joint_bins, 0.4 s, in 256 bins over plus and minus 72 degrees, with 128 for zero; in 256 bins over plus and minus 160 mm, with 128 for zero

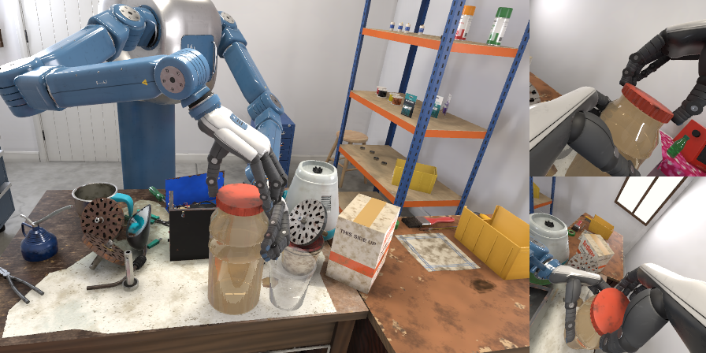R joints 52 66 -40 90 82 -68 -12, 778 -514 1063, 0 0 -100, 88 47 0, 104, tips 20 6 177, 30 131 178, 6 130 178, -18 127 173, -39 129 154. L joints 54 -14 -75 49 0 -7 120, 781 -504 947, -4 -94 -35, -99 10 -13, 133, tips 21 12 176, 30 -146 177, 5 -138 178, -18 -134 172, -39 -135 152. Torso joints 429. Camera 1169 -1088 1436, -46 78 -43, 83 54 10

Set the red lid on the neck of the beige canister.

127 128 128 128 128 129 128 166 129 128 128 128 128 128 128 128 128 128 128 128 128 128 128 128 128 128 128 128 128 128 222 128 128 128 128 128 128 128 128 128 128 128 128 128 128 128 128
